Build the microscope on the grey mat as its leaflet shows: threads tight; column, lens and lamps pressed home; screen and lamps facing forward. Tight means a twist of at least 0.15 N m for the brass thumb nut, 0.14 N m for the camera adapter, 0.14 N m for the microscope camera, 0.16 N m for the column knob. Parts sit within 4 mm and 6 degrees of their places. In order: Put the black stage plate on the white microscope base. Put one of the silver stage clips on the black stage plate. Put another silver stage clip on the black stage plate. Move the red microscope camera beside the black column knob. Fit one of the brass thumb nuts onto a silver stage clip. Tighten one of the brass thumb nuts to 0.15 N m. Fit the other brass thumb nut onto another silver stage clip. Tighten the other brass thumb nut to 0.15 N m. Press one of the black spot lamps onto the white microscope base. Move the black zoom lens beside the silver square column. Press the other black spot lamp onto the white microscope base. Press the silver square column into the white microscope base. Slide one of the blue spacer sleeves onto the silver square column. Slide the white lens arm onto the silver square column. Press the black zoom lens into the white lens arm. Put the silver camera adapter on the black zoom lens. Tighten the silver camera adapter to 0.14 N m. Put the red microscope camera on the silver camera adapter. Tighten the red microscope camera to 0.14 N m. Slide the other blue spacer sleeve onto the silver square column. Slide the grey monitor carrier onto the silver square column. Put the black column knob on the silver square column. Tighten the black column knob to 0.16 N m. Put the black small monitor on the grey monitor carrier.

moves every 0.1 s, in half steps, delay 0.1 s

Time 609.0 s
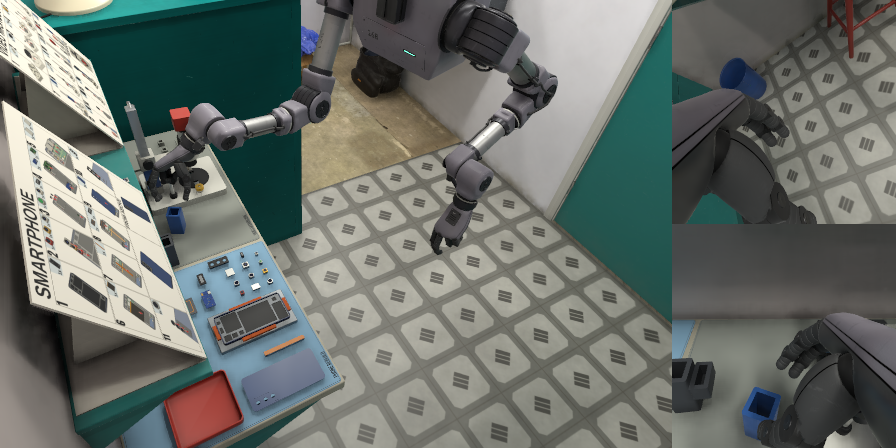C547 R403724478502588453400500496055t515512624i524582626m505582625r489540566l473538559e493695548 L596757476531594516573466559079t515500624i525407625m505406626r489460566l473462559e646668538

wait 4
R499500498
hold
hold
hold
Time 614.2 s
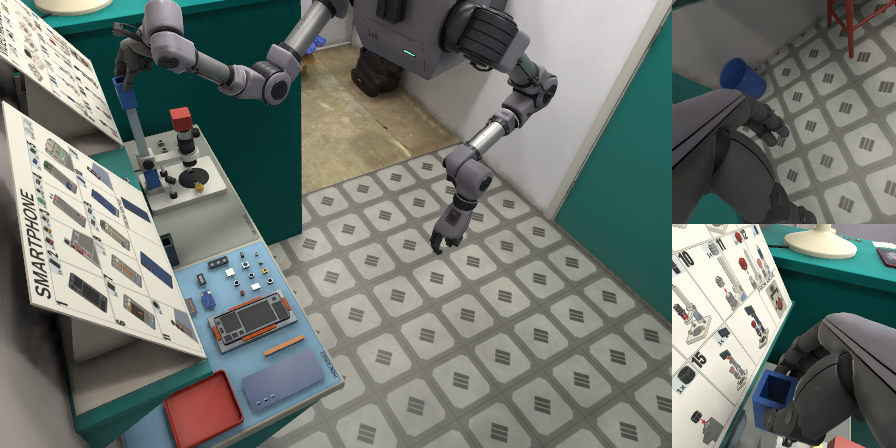C547 R381658507460588475453503588030t515523624i522568625m505568625r488543555l472540551e465669529 L596757476531594516573466559079t515500624i525407625m505406626r489460566l473462559e646668538

hold
hold
R501500502
R501502502
R502504499
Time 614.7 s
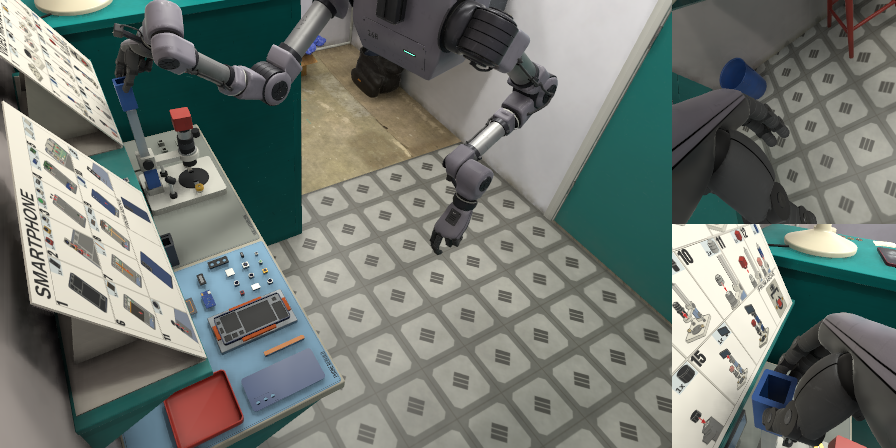C547 R381659507460588475453503588030t515523624i522568625m505569625r488543555l472540551e465669529 L596757476531594516573466559079t515500624i525407625m505406626r489460566l473462559e646668538

R502506499
R500508500
R500508500
R500508500
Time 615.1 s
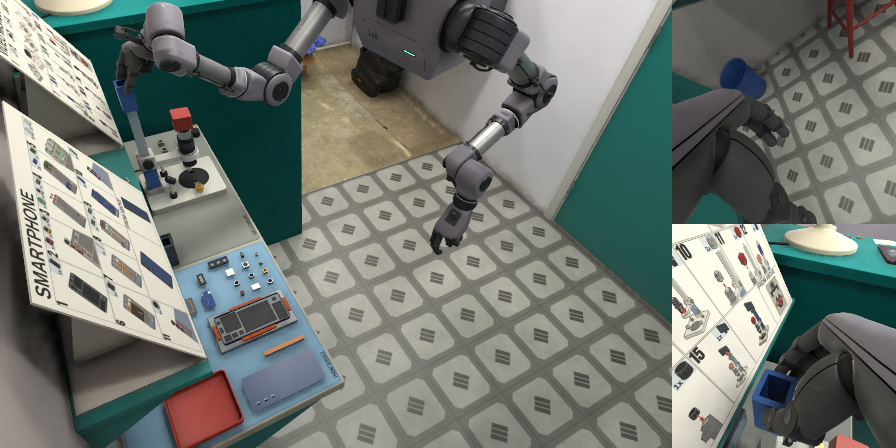C547 R381660507460588475453503588030t515523624i522568625m505569625r488543555l472540551e466670530 L596757476531594516573466559079t515500624i525407625m505406626r489460566l473462559e646668538

R502510499
R502510499
R502504499498500501500
R500500500
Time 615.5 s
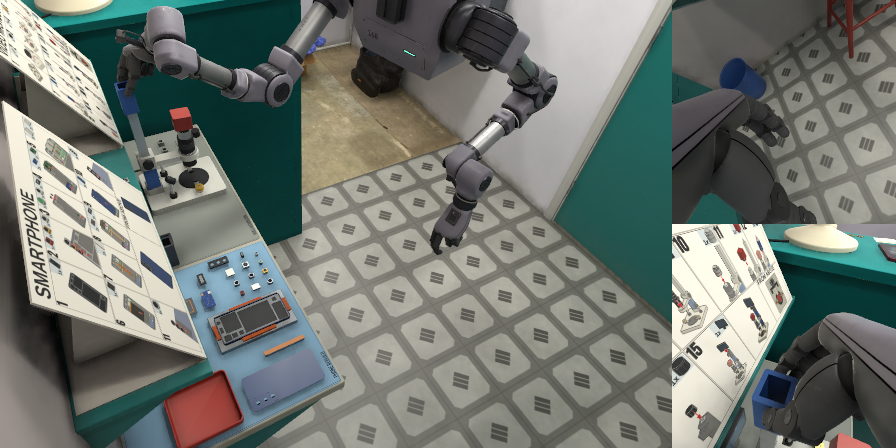C547 R382661507459588475453503588030t515523624i522568625m505569625r488543555l472540551e466671530 L596757476531594516573466559079t515500624i525407625m505406626r489460566l473462559e646668538

hold
hold
hold
R502516499
R502538499
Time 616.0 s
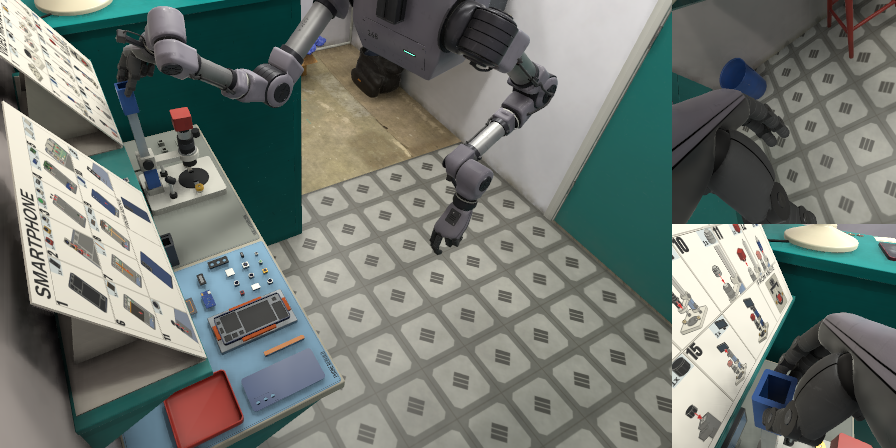C547 R382662507459588475453503588030t515523624i522568625m505569625r488543555l472540551e467672531 L596757476531594516573466559079t515500624i525407625m505406626r489460566l473462559e646668538

R502560499
R502574499498500501500
R502580499
R502582499500500500500
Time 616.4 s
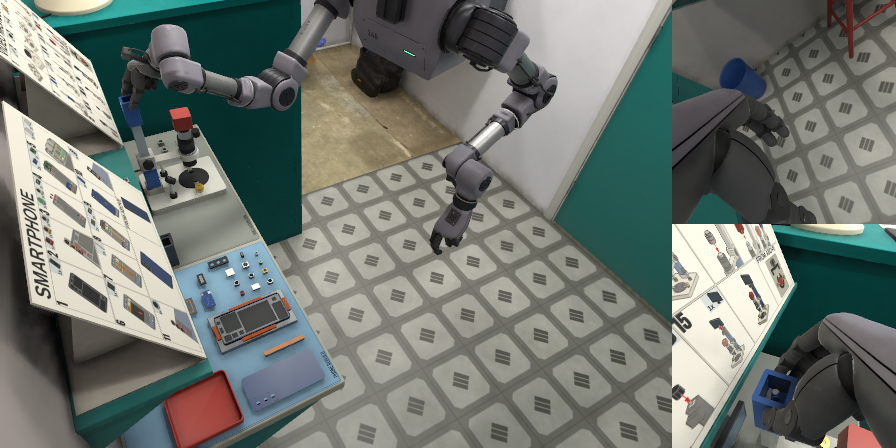C547 R382675507458587474453503588030t515523624i522568625m505569625r488543555l472540551e472679535 L596757476531594516573466559079t515500624i525407625m505406626r489460566l473462559e646668538

R501582497
R502580499
R502562499
R502540499
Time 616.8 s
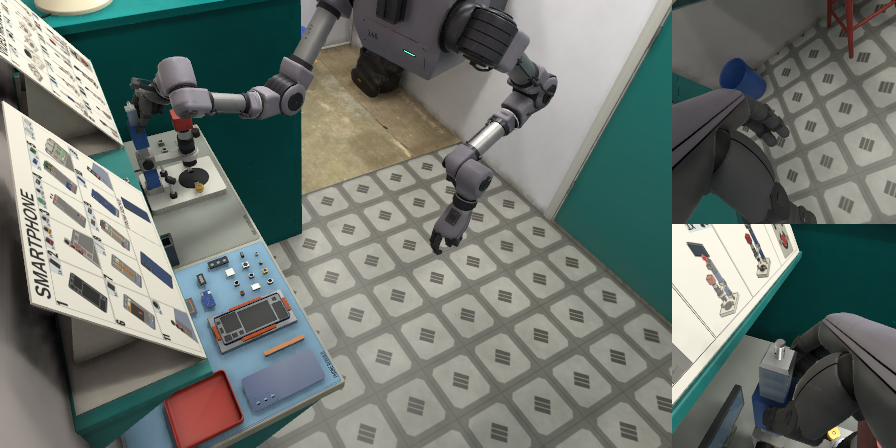C547 R382693508459587475453503588030t515524624i522568625m505569625r488543555l472540551e476684539 L596757476531594516573466559079t515500624i525407625m505406626r489460566l473462559e646668538

R502522499
R501512497
hold
hold
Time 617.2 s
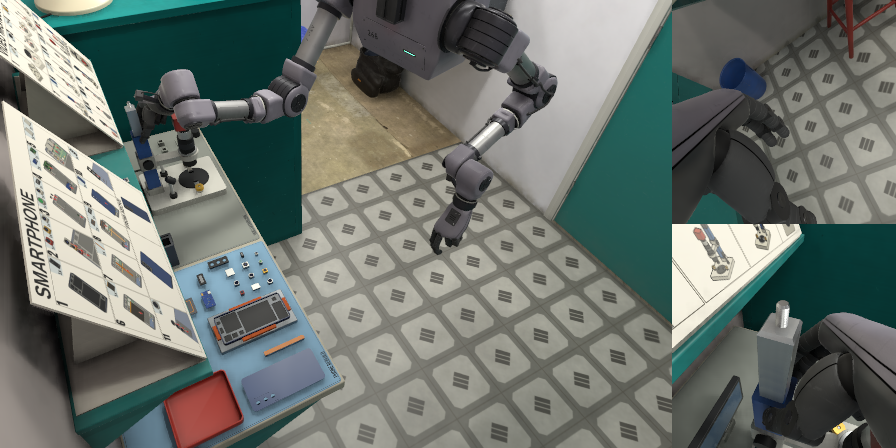C547 R382697507458587475453503588030t515524624i522568625m505569625r488543555l472540551e477685540 L595757476531594516573466559079t515500624i525407625m505406626r489460566l473462559e646668538

R502502499
Rt502523493i499487496m500489496
R502500499t501508498i500496499m500496499
R500498500t500499500i500501500m500501500
hold
Rt500499500
Ri500501500m500501500
Rt500498500i500503500m500503500
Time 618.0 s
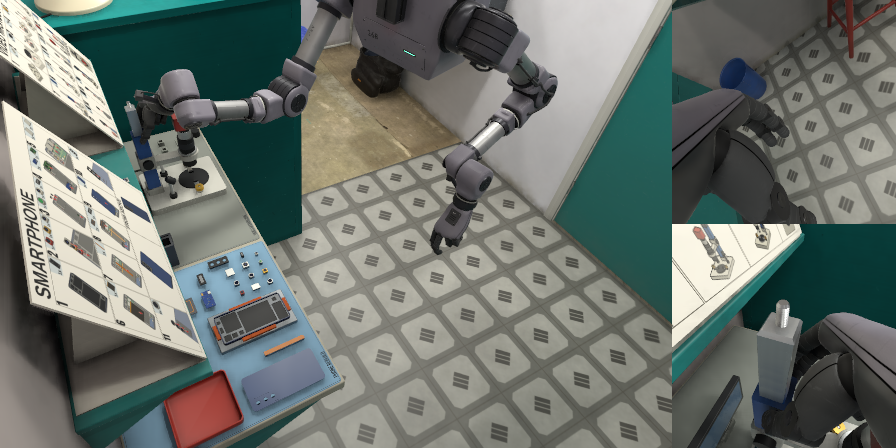C547 R382697507459587474453503588035t515521624i523571626m505571625r488543555l472540551e476685540 L596757476531594516573466559079t515500624i525407625m505406626r489460566l473462559e646668538

R503498501t500494500i501507500m500507500r500499503l500499502
R504494502t500492500i501509500m500509500r500497506l501498505
R507484505t500494500i501506500m500506500r500497507l501498506
R511476507r500498506l500499505
R514470508r500500505l500500503
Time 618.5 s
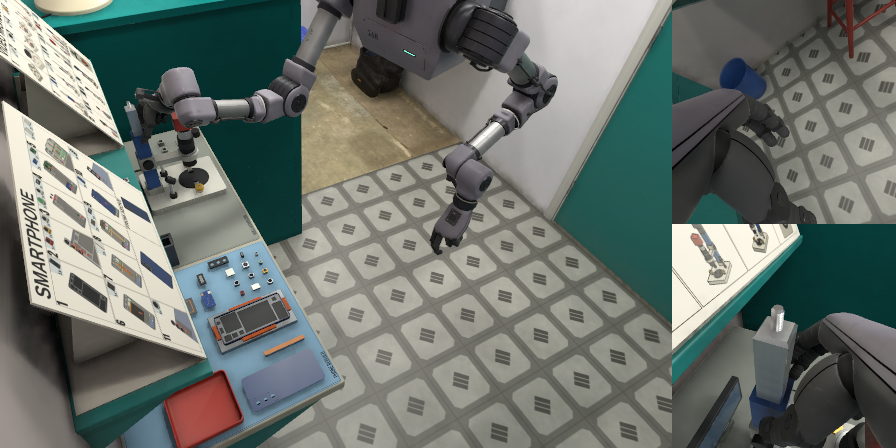C547 R383694508459587474453503588051t515514624i523579626m505580625r489540562l473538556e477685540 L596757476531594516573466559079t515500624i525407625m505406626r489460566l473462559e646668538

R514470508t501500500l500500502
R510480506t500501500
Rr500500501
hold
